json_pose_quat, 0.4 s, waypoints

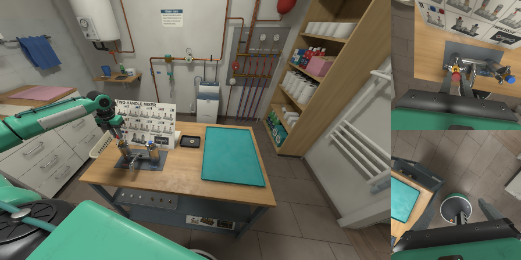R 420 -421 1142, 0 0 -100, -57 -82 0, 110. L 467 594 1018, 0 0 -100, 27 -96 0, 21. Base. Camera 133 30 1491, 71 26 -65, 35 -94 0
{"right": {"position": [0.420, -0.421, 1.142], "rotation": [0.001, -0.954, 0.299, -0.001], "gripper": 0.110}, "left": {"position": [0.467, 0.594, 1.018], "rotation": [0.001, 0.991, 0.135, 0.000], "gripper": 0.021}, "base": [0.000, 0.000, 0.000]}

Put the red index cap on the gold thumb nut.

{"left": {"position": [0.468, 0.596, 1.000], "rotation": [-0.001, 0.991, 0.135, 0.000], "gripper": 0.016}}
